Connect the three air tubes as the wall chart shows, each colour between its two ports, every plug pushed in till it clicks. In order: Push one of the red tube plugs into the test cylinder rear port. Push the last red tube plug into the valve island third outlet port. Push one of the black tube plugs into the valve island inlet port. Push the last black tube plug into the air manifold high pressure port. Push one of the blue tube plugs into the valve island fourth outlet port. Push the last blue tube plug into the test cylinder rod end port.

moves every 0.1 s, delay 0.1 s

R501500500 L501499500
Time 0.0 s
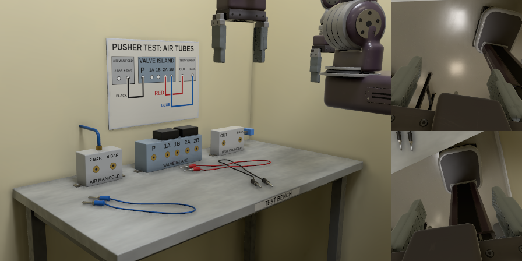C511 R598521557500600501585500552094e641411542 L523506469500600500585499552094e577406481

B503499495
B510497481
B519494464
B526491450
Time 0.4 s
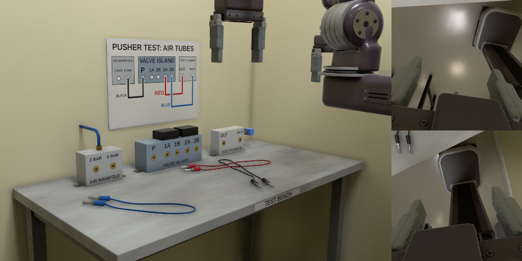C511 R599521560500600501587499549094e641411544 L521506474500600501587499549094e576406485

R500501507 B532488439
B533488436
B532489438
B528490447
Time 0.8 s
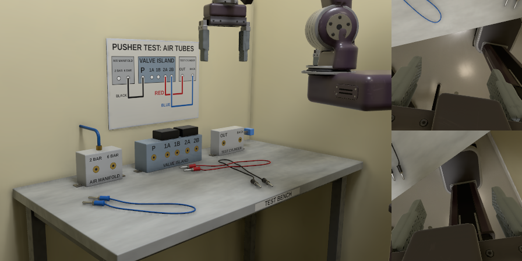C511 R609522582500600500595500532094e647411556 L517506512501600500595499532094e573406508

B521493461
B511496478
hold
hold
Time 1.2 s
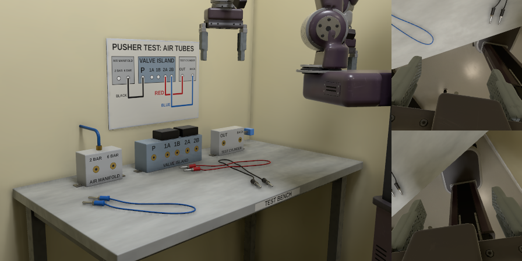C511 R616522592500600500597500523094e652411563 L517506531501600500597500523094e572406525

hold
hold
R501500503
L502499503
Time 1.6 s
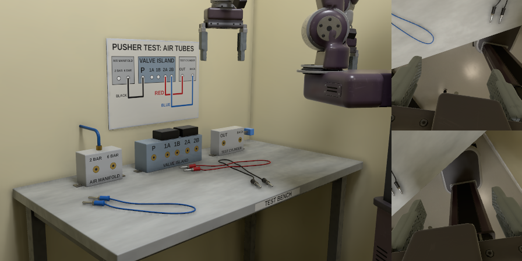C511 R616521590500600501597500523094e652411563 L517506529501600500597499523094e572406525

hold
hold
hold
R501501499 L501500499
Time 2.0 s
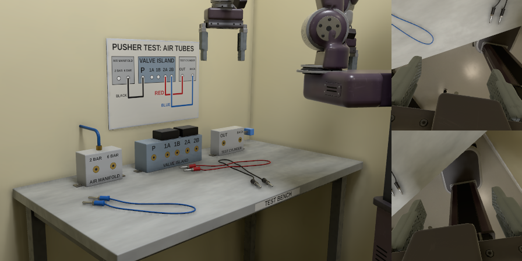C511 R616521591500600500597500523094e652411563 L517506530501600500597499523094e572406525

R501504500e500505500 L501504500e500505500
R501509501e501510500 L501509501e500510500
R502513501e501515500 L501513501e501515500
R501518500e500518500 L502517500e501518500
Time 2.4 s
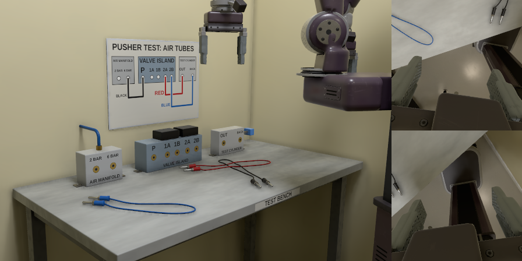C511 R616524591500600500597500523094e652413563 L517509530501600500597499523094e572408525

R501522499e499521501 L502521500e499520500
R501526500e497522502 L501525500e496521500
R501523500e498521502 L501523500e498521500
R501521500e500521500 L501521500e499521500
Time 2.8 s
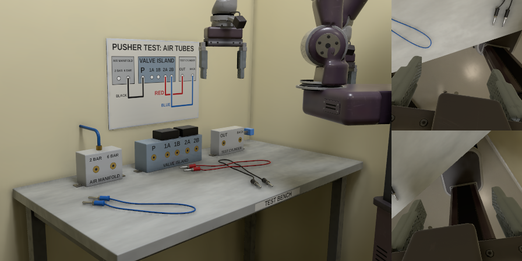C511 R616533591500600501597500523094e651422564 L517518530501600500597499523094e571416525

R501520500e500521500 L501520500e500521500
R502520500e500521500 L502520500e500521500
R502519500e501520499 L501518500e501521500
R501519500e501520500 L501519500e501521500
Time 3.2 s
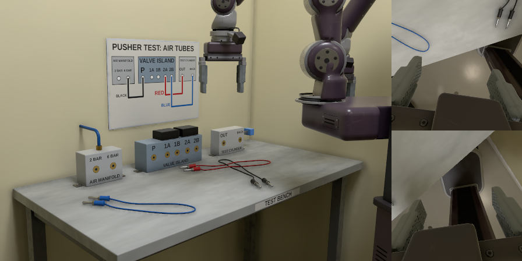C511 R616544591500600500597500523094e651431564 L517529530501600500597499523094e571426525

R501521500e500521500 L501521500e500521500
R501520500e500521500 L502520500e500521500
R501520500e500521500 L502520500e500521500
R501520500e501521500 L501519500e501521500
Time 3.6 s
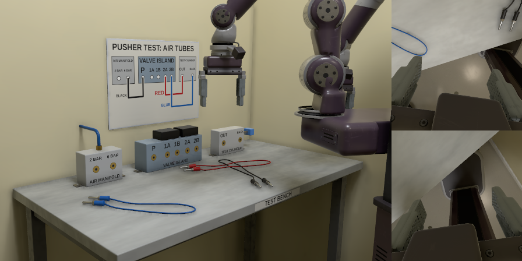C511 R616553591500600500597500523094e651440564 L517538530501600500597499523094e571435525

R501522500e500522500 L501521500e500521500
R501520500e501521500 L501519500e500521500
R501519500e501520499 L501518500e501520500
R501520500e500520500 L501520499e500521500
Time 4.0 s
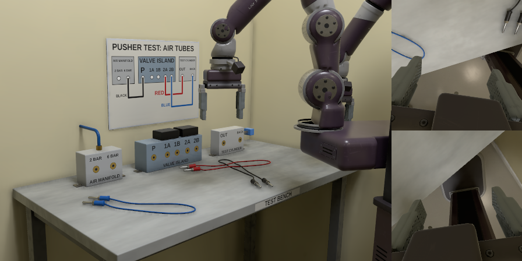C511 R616561591500600500597500523094e651450564 L517546530501600500597499523094e571444525

R501520500e500521500 L501520499e500521500
R501521500e500521500 L501520500e500521500
R502521500e500521500 L502521500e500521500
R501520500e500521500 L501520500e500521500
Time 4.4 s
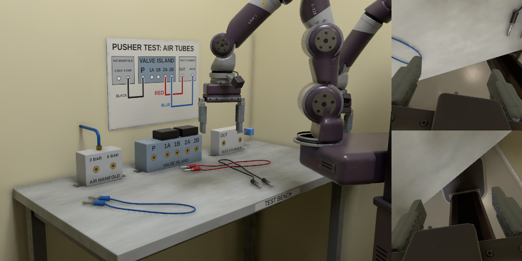C511 R616570591500600501597500523094e651459564 L517555530501600500597499523094e571453525

R501519500e501520499 L501518500e501521500
R501516500e502519498 L501516500e503520500
R501512500e504516497 L501512500e504518500
R501507500e502510498 L501506500e502511500
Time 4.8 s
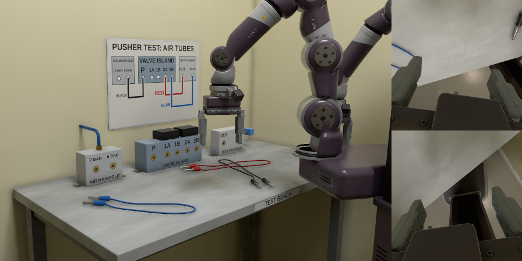C511 R616579591500600501597500523094e652467564 L517564530501600500597499523094e572462525

L501502500
hold
hold
hold
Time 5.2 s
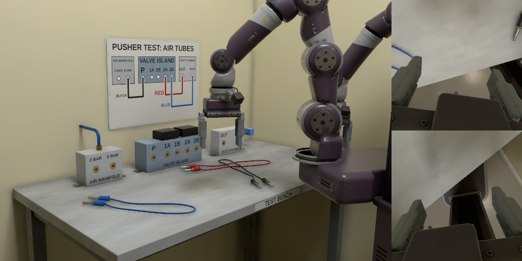C511 R616580591500600501597500523094e652470563 L517565530501600500597499523094e572465525

L499503513501491501460
L496507527502482501460
R501500500 L492510538504475501460
L490511545505470502467
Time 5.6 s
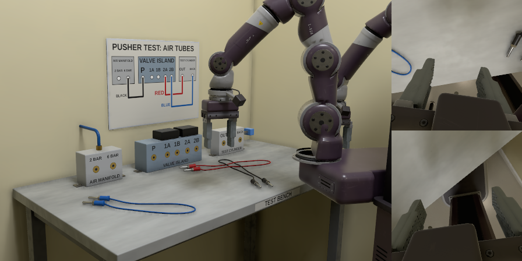C511 R616580591500600501597500523094e652470563 L516567538500600502592500540054e570465526

L490512548505468503500
L490513548504467504500
L490513548504467504500
L490512548504467505500
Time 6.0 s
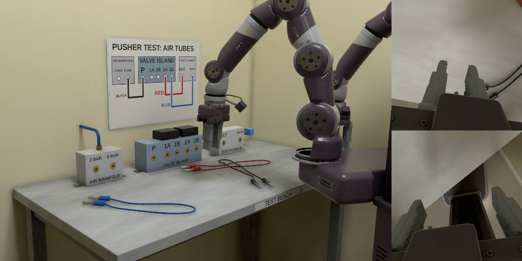C511 R616580591500600501597500523094e652470563 L511573558493600505563501578028e563467533

L490512547504467505500
L490512548503467505500
L489512548503467505500
L490512547502467506500
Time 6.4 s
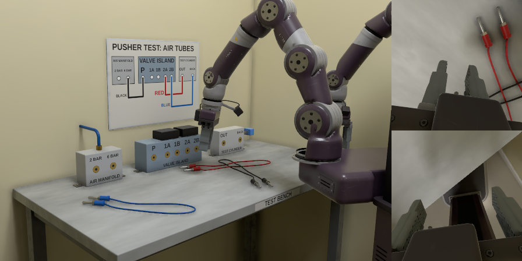C511 R616580591500600501597500523094e652470563 L506579578485599502518501598028e556472544

L490512545501468506500
L491511542501470505500
L493508533501476504500
L496505523500484503500
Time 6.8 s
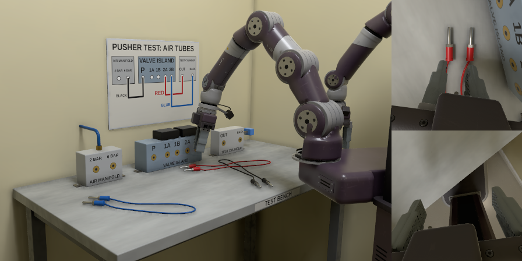C511 R616580591500600501597500523094e652470563 L502585597479598493473501596028e550481560

L498502512501491502500
hold
L501499500
L501499499500500501500
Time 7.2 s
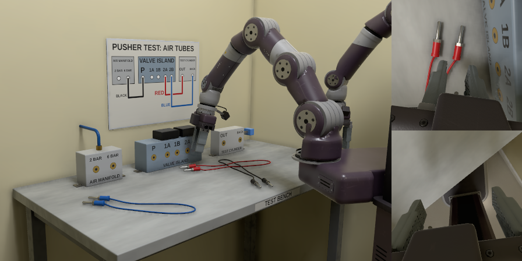C511 R616580591500600500597500523094e652470563 L501586601478597491462500592028e549485565

hold
hold
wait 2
L502498499
L502497499
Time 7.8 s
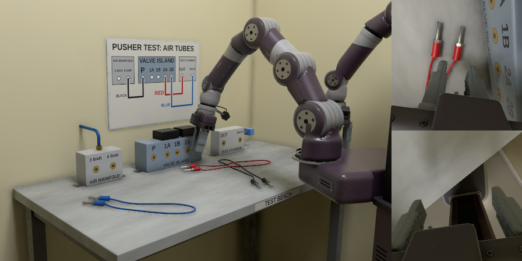C511 R616580591500600500597500523094e652470563 L501586601477597491462500592028e549485565

hold
hold
hold
L498510499
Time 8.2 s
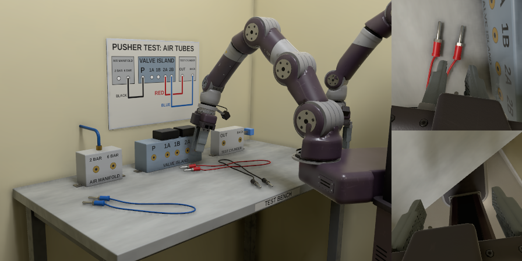C511 R616580591500600500597500523094e652470563 L501585601477597491462500592028e549485565

L495521498
L494526497
L495523497500499500500
L496516498
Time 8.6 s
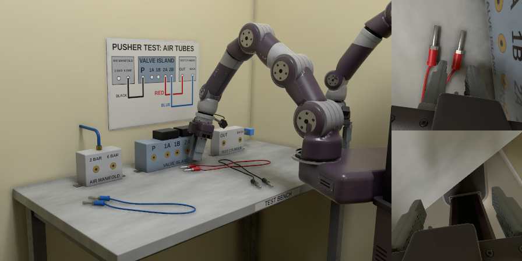C511 R616580591500600500597500523094e652470563 L499595600478597490461500592028e546489567

L498510498
L499508499
L500507499
L500503499
